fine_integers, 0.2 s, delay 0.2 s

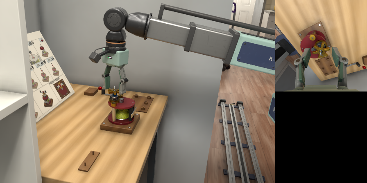R 710 -16 134, 1 1 -100, 86 -51 0, 57. Base. Camera 557 847 466, 8 -93 -36, -99 -10 4
71042,-1639,13407,-27196,-15578,-247,5709,0,0,0

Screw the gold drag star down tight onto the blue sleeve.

71136,-1605,13407,-15628,-27082,-152,5712,1,8,-2
